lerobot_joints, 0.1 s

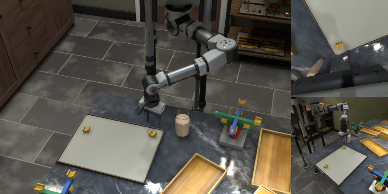R joints -40 97 98 112 86 80 -44, 684 -120 102, -1 1 -100, -46 -89 0, 46. Torso joints 567. Base. Camera 1881 -45 1358, -73 -6 -68, -5 100 -4
{"j1.pos": -39.9, "j2.pos": 97.2, "j3.pos": 98.2, "j4.pos": 111.9, "j5.pos": 86.1, "j6.pos": 80.1, "j7.pos": -43.8, "grip.pos": 42, "t1.pos": 567.3, "forward.pos": 0.0, "left.pos": 0.0, "turn_left.pos": 0.0}

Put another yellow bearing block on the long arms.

{"j1.pos": -39.0, "j2.pos": 94.9, "j3.pos": 101.6, "j4.pos": 111.4, "j5.pos": 89.8, "j6.pos": 77.6, "j7.pos": -44.2, "grip.pos": 42, "t1.pos": 567.7, "forward.pos": 0.0, "left.pos": 0.1, "turn_left.pos": 0.0}
